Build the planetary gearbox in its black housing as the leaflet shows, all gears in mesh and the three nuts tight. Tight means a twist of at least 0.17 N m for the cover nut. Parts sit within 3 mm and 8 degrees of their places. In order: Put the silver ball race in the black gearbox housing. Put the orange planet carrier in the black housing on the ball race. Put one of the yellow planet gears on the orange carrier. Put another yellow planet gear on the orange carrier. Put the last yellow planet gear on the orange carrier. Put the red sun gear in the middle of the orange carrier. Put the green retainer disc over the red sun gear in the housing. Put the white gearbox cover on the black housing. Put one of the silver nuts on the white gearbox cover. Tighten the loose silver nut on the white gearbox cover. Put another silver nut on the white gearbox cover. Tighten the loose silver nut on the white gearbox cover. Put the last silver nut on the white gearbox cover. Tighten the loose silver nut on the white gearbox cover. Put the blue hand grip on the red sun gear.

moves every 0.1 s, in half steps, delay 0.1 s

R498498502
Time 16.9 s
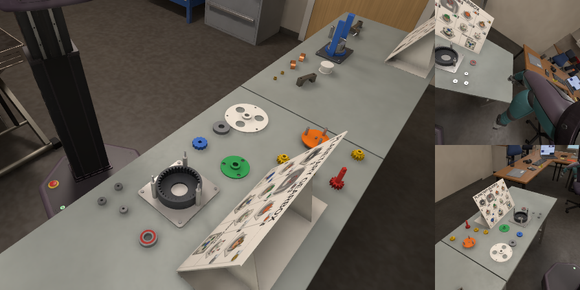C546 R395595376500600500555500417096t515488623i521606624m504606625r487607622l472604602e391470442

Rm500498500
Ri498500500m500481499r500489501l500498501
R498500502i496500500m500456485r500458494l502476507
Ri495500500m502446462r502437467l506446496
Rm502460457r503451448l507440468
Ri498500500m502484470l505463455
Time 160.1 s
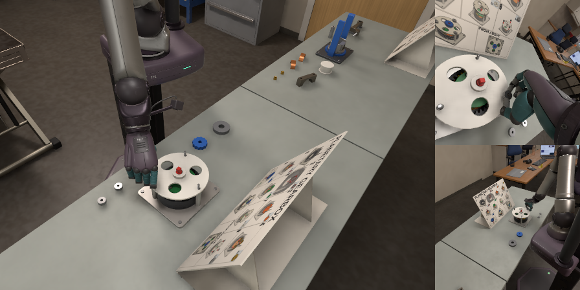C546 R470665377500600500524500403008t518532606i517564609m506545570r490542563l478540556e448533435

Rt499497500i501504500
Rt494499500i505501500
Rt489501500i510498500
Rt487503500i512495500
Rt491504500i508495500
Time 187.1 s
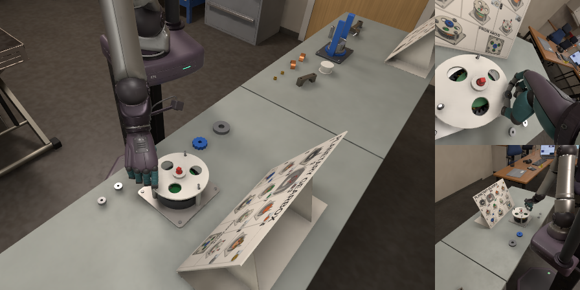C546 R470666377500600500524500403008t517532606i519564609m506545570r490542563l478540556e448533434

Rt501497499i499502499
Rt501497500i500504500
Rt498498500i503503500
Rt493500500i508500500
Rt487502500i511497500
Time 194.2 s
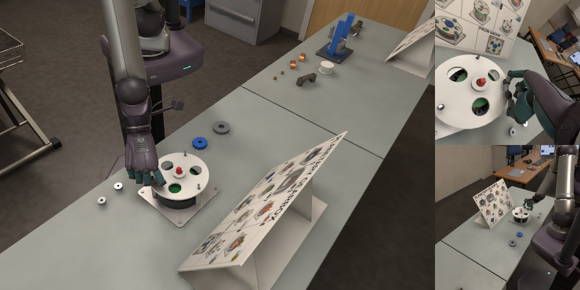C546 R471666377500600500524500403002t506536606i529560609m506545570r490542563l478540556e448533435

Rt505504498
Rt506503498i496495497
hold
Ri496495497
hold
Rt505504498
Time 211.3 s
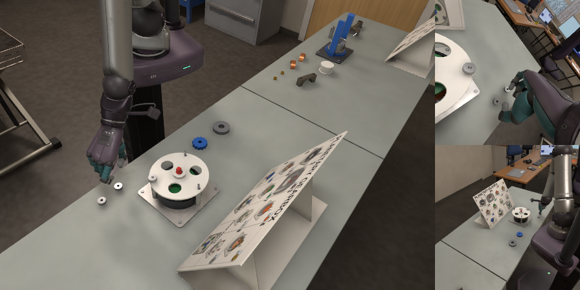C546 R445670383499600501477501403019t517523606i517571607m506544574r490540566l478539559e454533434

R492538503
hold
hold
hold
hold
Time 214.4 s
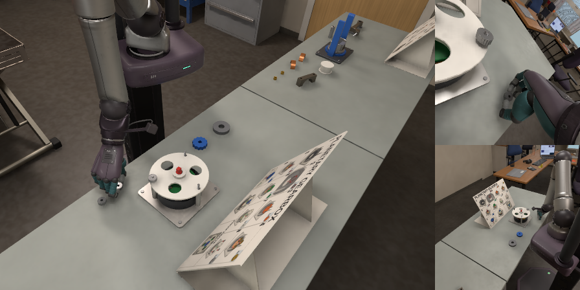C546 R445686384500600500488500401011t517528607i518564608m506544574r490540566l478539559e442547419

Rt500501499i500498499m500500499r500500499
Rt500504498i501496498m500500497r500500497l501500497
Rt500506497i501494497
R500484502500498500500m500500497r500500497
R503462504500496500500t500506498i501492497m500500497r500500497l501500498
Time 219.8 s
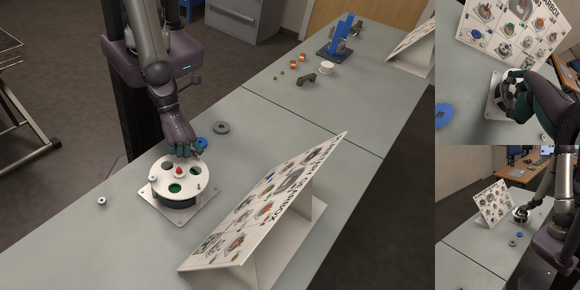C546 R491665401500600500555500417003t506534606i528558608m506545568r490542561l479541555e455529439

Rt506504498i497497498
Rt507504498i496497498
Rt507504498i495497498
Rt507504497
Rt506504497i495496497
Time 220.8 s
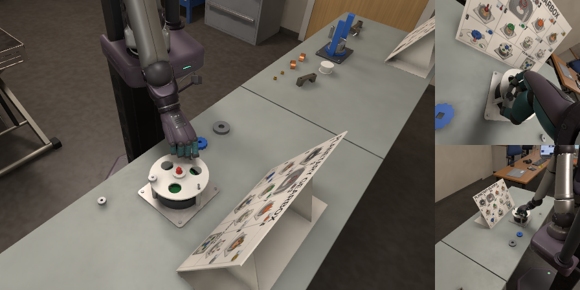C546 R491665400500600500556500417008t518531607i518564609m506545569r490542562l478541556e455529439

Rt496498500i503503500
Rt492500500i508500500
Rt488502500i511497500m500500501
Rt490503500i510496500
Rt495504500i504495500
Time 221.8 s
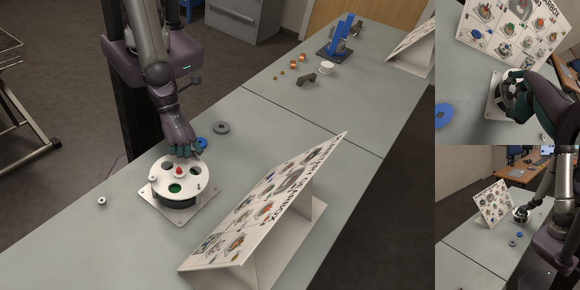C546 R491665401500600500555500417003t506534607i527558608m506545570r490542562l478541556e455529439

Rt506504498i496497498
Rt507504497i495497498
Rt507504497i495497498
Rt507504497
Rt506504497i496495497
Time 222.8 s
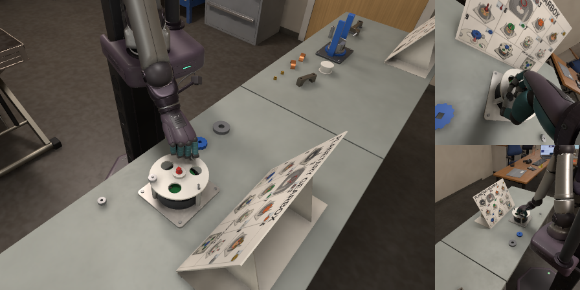C546 R491665400500600500556500417009t517530607i518564609m506545570r490542562l478541556e455529439

Rt493499500i506501500
Rt489501500i510497500
Rt489502500i511495500
Rt493504500i506495500
Rt499506500i501494500
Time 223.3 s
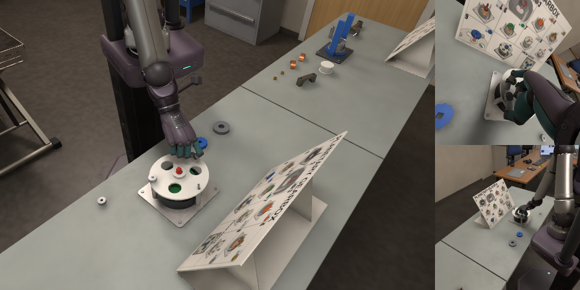C546 R491665400500600500555500417011t507529606i528565608m506545570r490542562l478541556e455529439

Rt504508499i496493498
Rt505508499i495493498
Rt506506499
hold
Rt507504498i497497498
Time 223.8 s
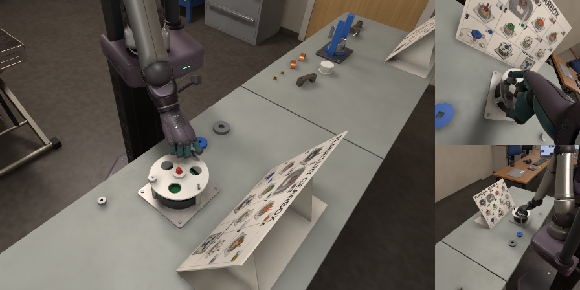C546 R491665401500600500555500417003t506534607i527558608m506545570r490542562l478541556e455529439

Rt507504497i496497498
Rt508504497i495497498
Rt508504497i495496498
Rt507504497i495495497
Rt506505497
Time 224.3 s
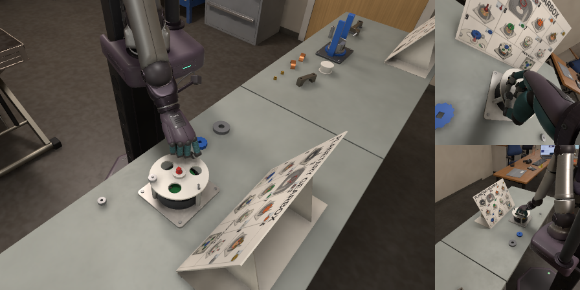C546 R491665401500600500555499417007t513532608i522563609m506545570r490542562l478541556e455529439

Ri498494497
Rt501499499i499501499
Rt500497499i499504499
Rt499497499i500504499
Rt495498500i504503500
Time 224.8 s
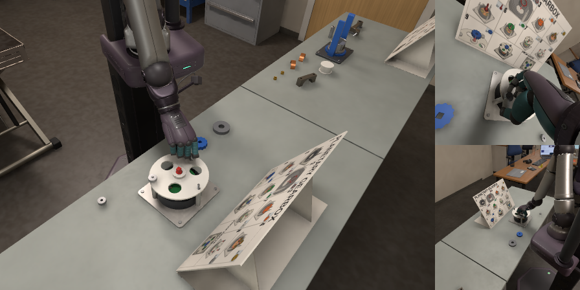C546 R491665400500600500556500417010t518530607i518565609m506545570r490542562l478541556e455529439

Rt491500500i509499500
Rt488502500i511496500
Rt491504500i509495500
Rt496505500i503495500
Rt502507499i498493499
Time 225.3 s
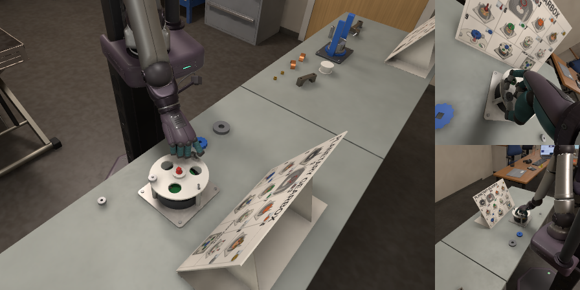C546 R491665400500600500555500417010t505530606i529564608m506545570r490542562l478541556e455529439

Rt505508499i495492498
Rt507506499
Ri497497499
R500500500t506505498i497497498
Rt506505497i496498498
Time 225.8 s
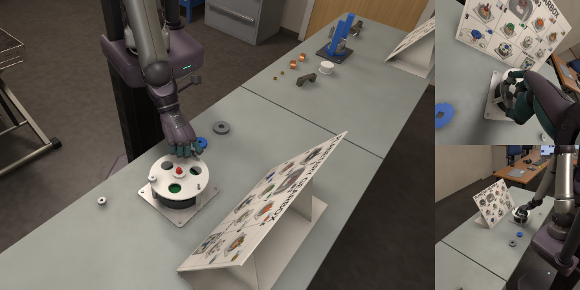C546 R491665401500600500555500417003t507533607i527558608m506545570r490542562l478541556e455529439

Rt507504497i496498498
Rt507504497i495497498
Rt506504497i495496498
Rt506504497
Ri497494497
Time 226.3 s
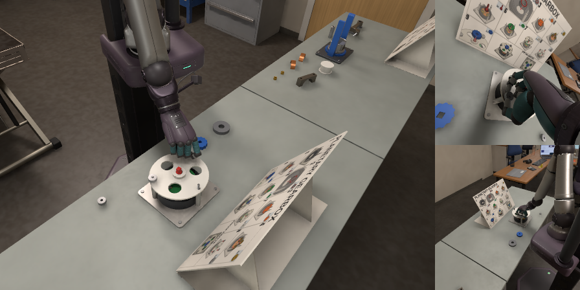C546 R491665401500600500556499417007t515532607i521563609m506545570r490542562l478541556e455529439

Rt501498499i498500499
Rt500497499i499503499
Rt499497499i500505499
Rt497498500i503504500
Rt492500500i507501500
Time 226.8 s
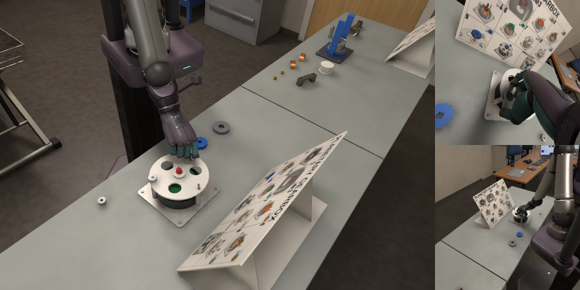C546 R491665400500600500555500417012t518529606i518566608m506545570r490542562l478541556e455529439

Rt488502500i510497500
Rt489503500i510495500
Rt494504500i505495500
Rt501506499i500494499
Rt505508499i496492498
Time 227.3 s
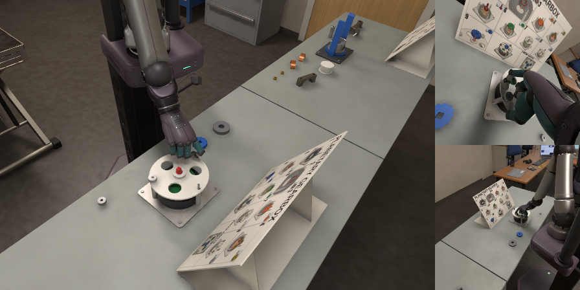C546 R491665400500600500555500417008t504531606i530563608m506545570r490542562l478541556e455529439

Rt505508498i495492498
Rt505505499i496496499
Rt506504499
Rt507504498i497497498
Rt507504498i496497498
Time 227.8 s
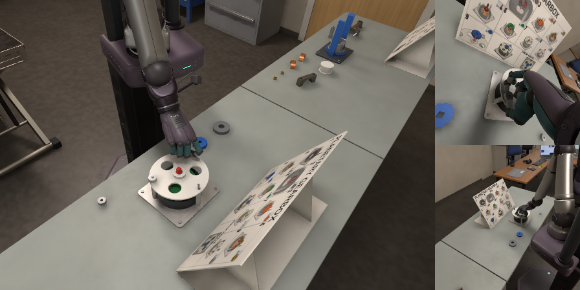C546 R491665401500600500555500417004t507533607i526559608m506545570r490542562l478541556e455529439

Rt507504497i495497498
Rt507504497i495496498
Rt507504497i496495497
Ri497494497
Rt504505497
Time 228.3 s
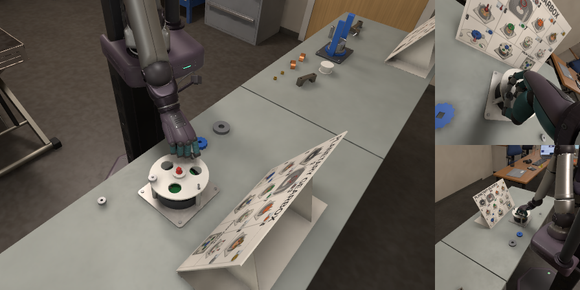C546 R491665401500600499556499417007t515532607i520563609m506545570r490542562l478541556e455529439

Rt501498499i499502499
Rt500497499i499504499
Rt498497500i501504500
Rt494498500i505502500
Rt490501500i509499500
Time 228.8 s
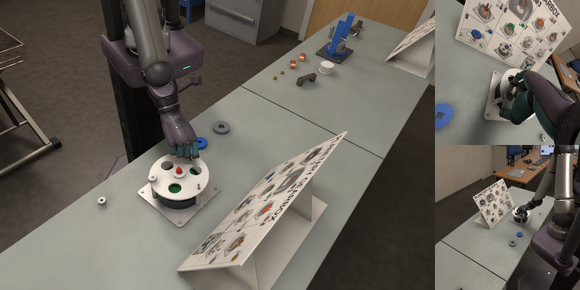C546 R491665400500600500555500417012t517528606i518567608m506545570r490542562l478541556e455529439

Rt488502500i511496500
Rt492504500i508495500
Rt498505499i502494499
Rt503507499i497493498
Rt505508499i495492498
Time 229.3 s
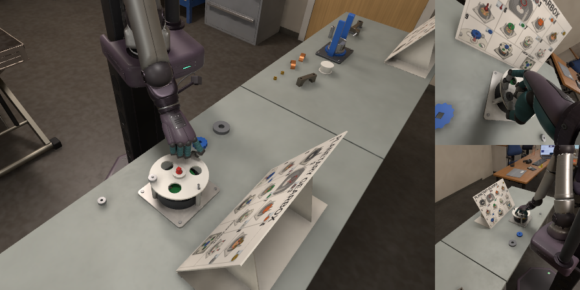C546 R491665400500600500555500417007t504532606i531562608m506545570r490542562l478541556e455529439

Rt506506499i496495499
Ri497497499
Rt506504498i496497498
Rt507504498i496497498
Rt507504498i495497498
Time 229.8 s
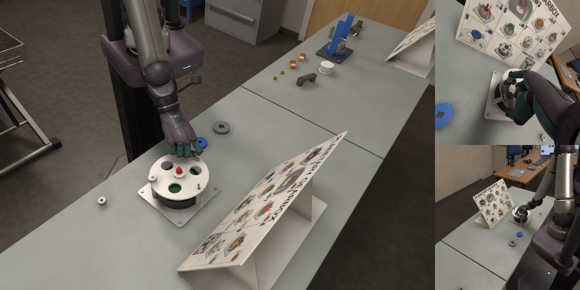C546 R491665401500600500555500417004t508533607i526559609m506545570r490542562l478541556e455529439

Rt507504497i495496497
Rt507504497i495495497
Rt506504497
Ri498494497
Rt501499499i499500499
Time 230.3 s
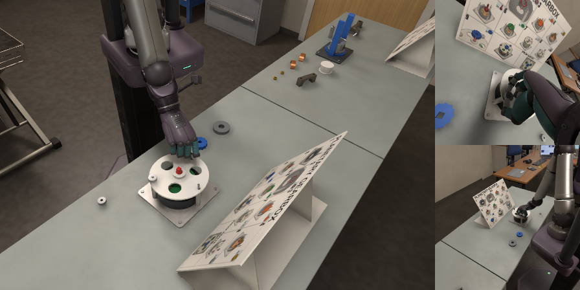C546 R491665401500600499556499417008t516532607i519564609m506545570r490542562l478541556e455529439

Rt500497499i499504499
Ri500504500
Rt496498500i503503500
Rt492500500i508500500
Rt488502500i511497500
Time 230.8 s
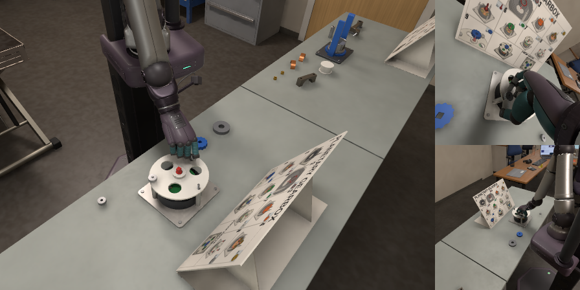C546 R491665400500600500555500417013t517528606i519567609m506545570r490542562l478541556e455529439

Rt489503500i509495500
Rt495504500i504494500
Rt502506500i499493499
Rt505508499i495492498
Rt506506499
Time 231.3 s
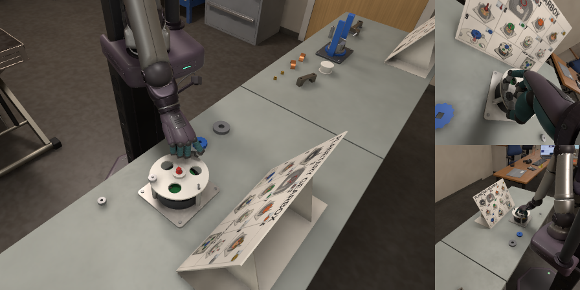C546 R491665400500600500555500417005t504532606i529560608m506545570r490542562l478541556e455529439

hold
Rt506504498i497497498
Rt506504498i496497498
Rt507504497i495497497
Rt507504497i495497497
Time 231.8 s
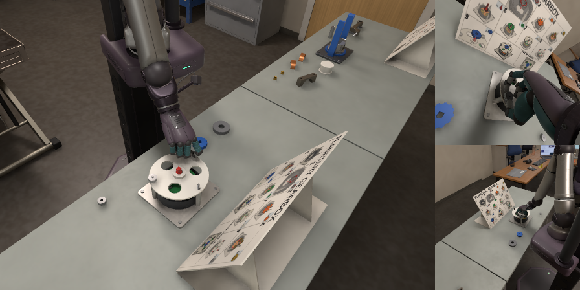C546 R491665401500600500555500417004t508533607i526560609m506545570r490542562l478541556e455529439

Rt508504497i496495497
Rt507504497i497494497
Ri497494497
Rt501499499i497500499
Rt501498499i499502499
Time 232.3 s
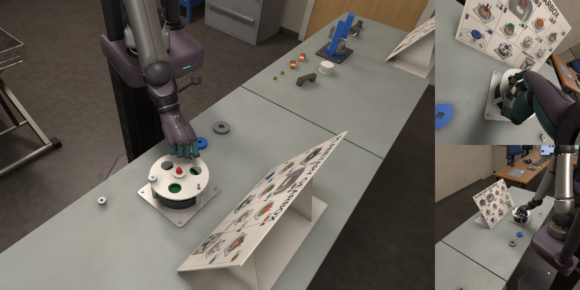C546 R491665400500600500556499417008t517531607i519564609m506545570r490542562l478541556e455529439

Rt501497499i500504499
Rt498497500i502503500
Rt494499500i506501500
Rt489501500i510498500
Rt488503500i510496500
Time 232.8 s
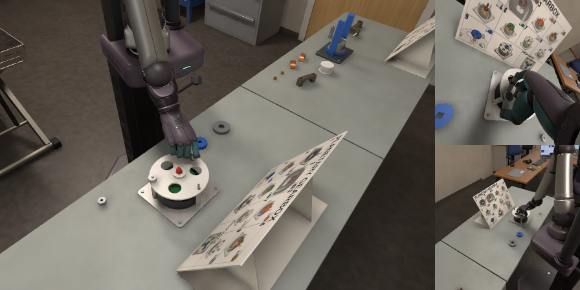C546 R491665400500600500555500417013t515528606i520567609m506545570r490542562l478541556e455529439

Rt492504500i506495500
Rt499505500i501494499
Rt504507499i496493498
Rt506508499i495492498
Rt506506499i497495499
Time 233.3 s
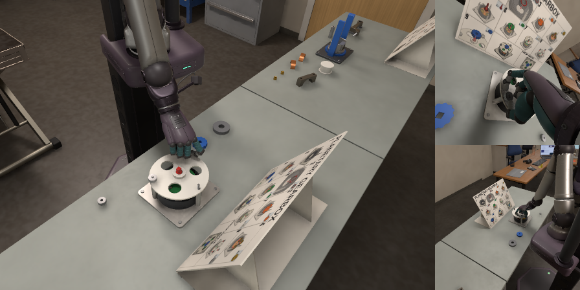C546 R491665400500600500555500417004t505533606i528559608m506545570r490542562l478541556e455529439

R500500500i497497499
Rt506504498
Rt507504497i496497498
Rt508504497i496497498
Rt508504497i495496497
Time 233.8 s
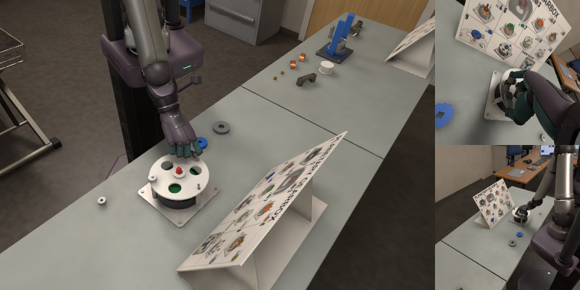C546 R491665401500600500555499417005t509533607i526560609m506545570r490542562l478541556e455529439

Rt507504497i495495497
Rt506504497i496494497
hold
Rt501498499i498501499
Rt501497499i500504499
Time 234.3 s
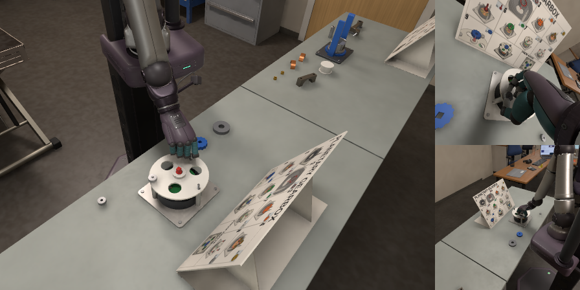C546 R491665400500600500555499417008t517531607i518564609m506545570r490542562l478541556e455529439

Rt500497500
Rt496498500i505502500
Rt491500500i509499500
Rt488502500i511496500
Rt490504500i508495500
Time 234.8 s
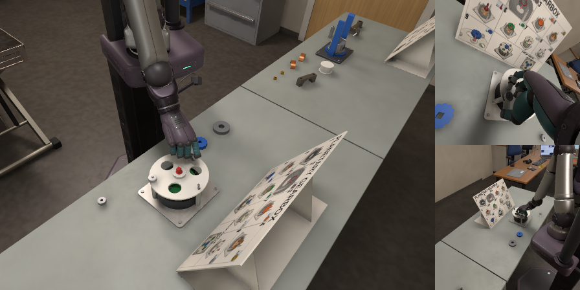C546 R491665400500600500555500417013t513528606i523567608m506545570r490542562l478541556e455529439

Rt496505500i503495500
Rt502507499i498493499
Rt505508499i495492498
Rt506506499
Ri497497499
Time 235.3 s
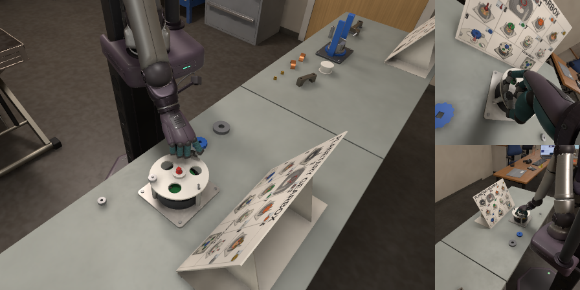C546 R490665401500600500555500417003t506534607i528558608m506545570r490542562l478541556e455529439

Rt506504498i497497498
Rt506504497i496498498
Rt507504497i495498498
Rt507504497i495497498
Rt507504497i495496497
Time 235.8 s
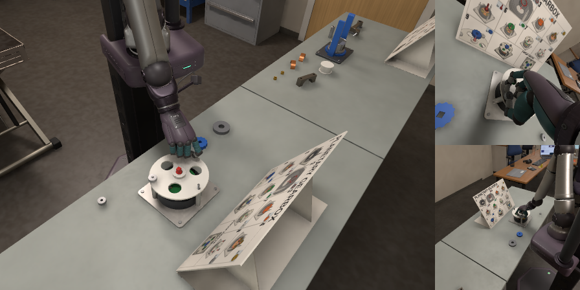C546 R491665401500600500556500417005t511533607i525561609m506545570r490542562l478541556e455529439

Rt506504497i496495497
hold
Rt501498499i498500499
Rt499497499i499503499
Rt499496500i500504500
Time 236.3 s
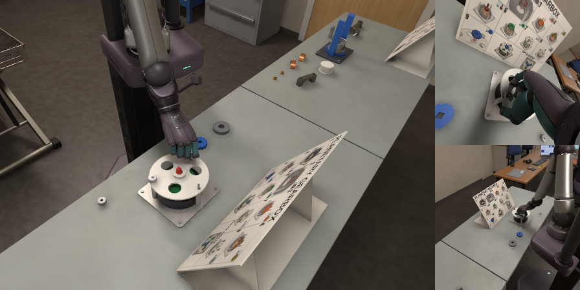C546 R491665400500600500556500417008t518531607i518564609m506545570r490542562l478541556e455529439

Rt497498500i503503500
Rt493500500i507501500
Rt489502500i510497500
Rt489503500i510495500
Rt493504500i505495500
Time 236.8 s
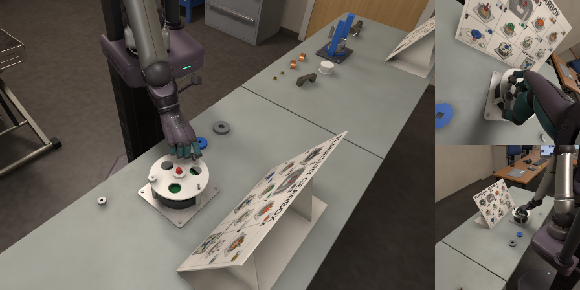C546 R491665400500600500555500417012t510529606i525567609m506545570r490542562l478541556e455529439

Rt500506499i500494499
Rt505508499i496493498
Rt506508498i496493498
Rt506505499i497496499
Ri497497498
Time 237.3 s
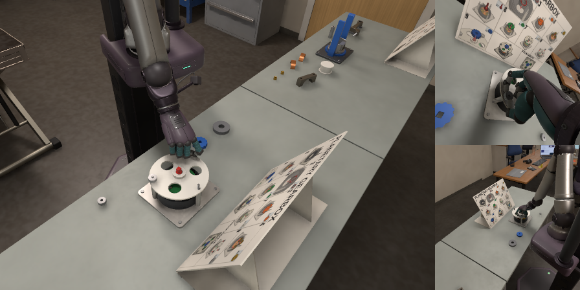C546 R490665401500600500555500417003t506534607i528558608m506545570r490542562l478541556e455529439

Rt506504498i496497498
Rt507504498i495497498
Rt508504497i495497498
Rt508504497i495496498
Ri496495497
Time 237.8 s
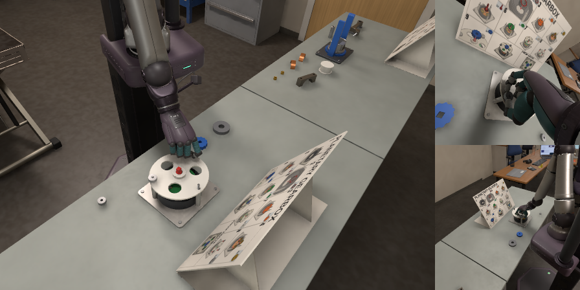C546 R491665401500600500556500417006t512533607i524562609m506545570r490542562l478541556e455529439

Rt505504497i497494497
Ri498494497
Rt501498499i499502499
Rt500497499i500504499
Rt498497500i501504500
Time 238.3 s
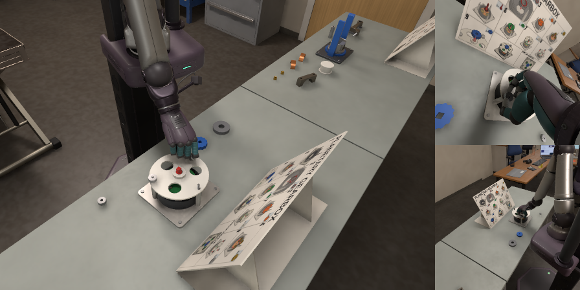C546 R491665400500600500556500417009t518531607i518564609m506545570r490542562l478541556e455529439

Rt494499500i505502500
Rt490501500i509499500
Rt488502500i511496500
Rt491503500i507495500
Rt498505500i502494500
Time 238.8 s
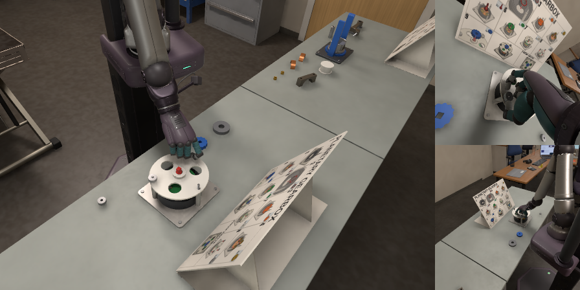C546 R491665400500600500555500417011t508529606i527566609m506545570r490542562l478541556e455529439

Rt503507499i497493498
Rt506508499i495492498
Ri496495498
Rt506505499
Rt506504498i496497498
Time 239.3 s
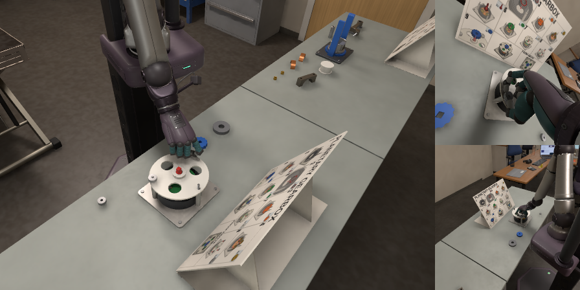C546 R491665401500600500555500417003t506534607i527558608m506545570r490542562l478541556e455529439

Rt507504497i496497498
Rt507504497i495497498
Rt507504497i495496498
Rt507504497i495495497
Rt506504497
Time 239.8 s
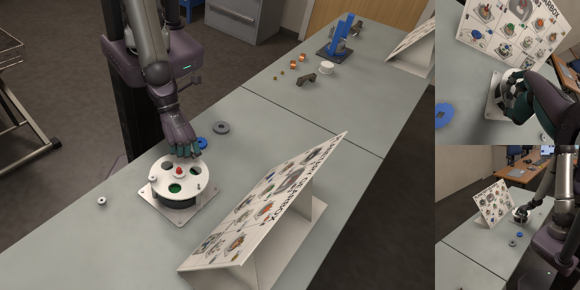C546 R491665401500600500556499417006t512533607i522563609m506545570r490542562l478541556e455529439

Rt505505497i498494497
Rt501498499i498500499
Rt500497499i499503499
Ri500504499
R498500502t497498500i504503500
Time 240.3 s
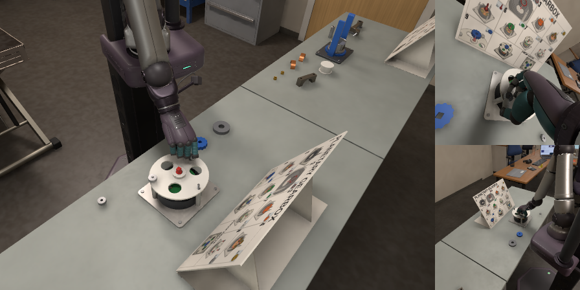C546 R491665400500600500555500417010t517530606i517565609m506545570r490542562l478541556e455529439

Rt492500500i508500500
Rt488502500i511497500
Rt489503500i509495500
Rt495504500i504495500
Rt502506500i499493499
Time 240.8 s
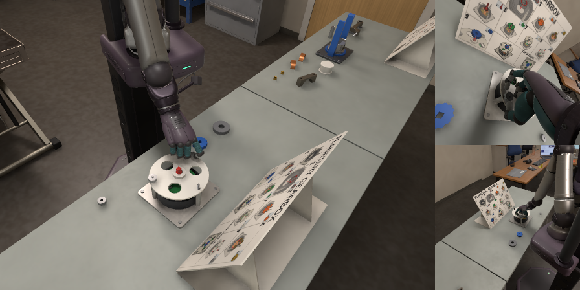C546 R491665400500600500555500417010t505530606i529564609m506545570r490542562l478541556e455529439

Rt505508499i495492498
Rt506506499
hold
Rt506504498i497497498
Rt506504498i496497498
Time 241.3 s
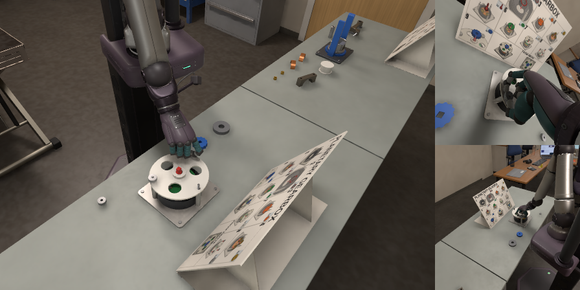C546 R491665401500600500555500417003t507534607i527559608m506545570r490542562l478541556e455529439

Rt507504498i496497498
Rt507504497i495496497
Rt507504497i495496497
Rt507504497i496495497
Ri497494497
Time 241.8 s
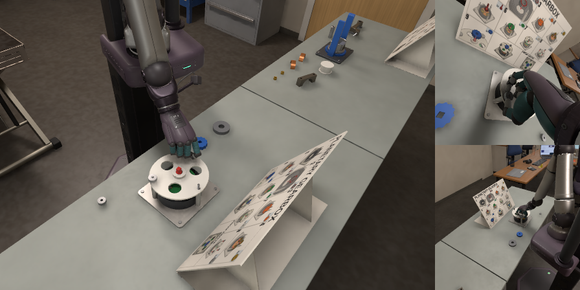C546 R491665401500600500556499417007t514532607i521563609m506545570r490542562l478541556e455529439

Rt502498499i498499499
Rt501498499i499502499
Rt500497499i500504499
Rt498498500i502504500
Rt493499500i506501500
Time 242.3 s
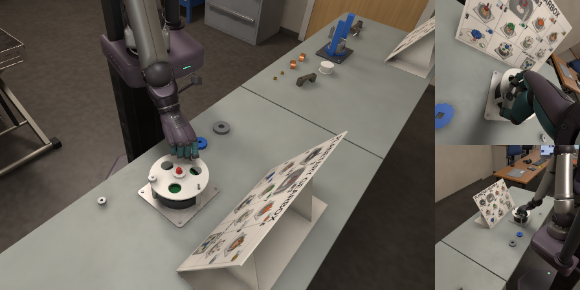C546 R491665400500600500555500417011t518529606i518566608m506545570r490542562l478541556e455529439

Rt489501500i510498500
Rt488502500i510495500
Rt493504500i506495500
Rt499505500i501494499
Rt504508499i496493498
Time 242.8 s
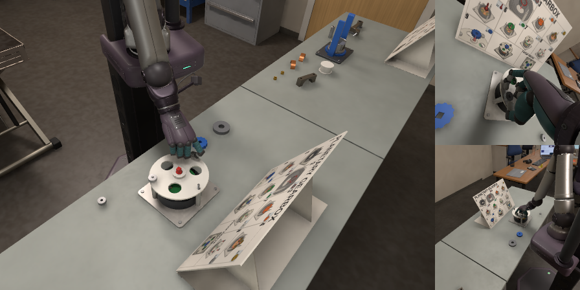C546 R491665400500600500555500417009t504530606i530563609m506545570r490542562l478541556e455529439

Rt505508499i495492498
Rt506506499i497495499
Ri497497499
Rt506504498i496497498
Rt507504498i495497498
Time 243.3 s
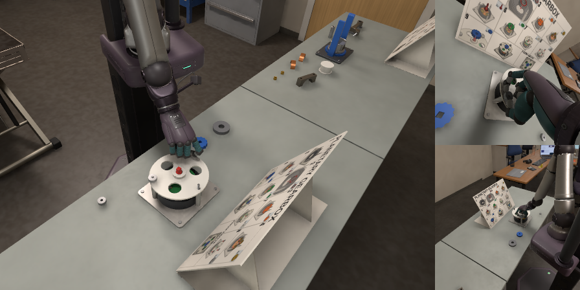C546 R491665401500600500555500417003t507534607i527558608m506545570r490542562l478541556e455529439

Rt508504497i496497497
Rt508504497i496496497
Rt507504497i496495497
Rt506504497i496494497
hold
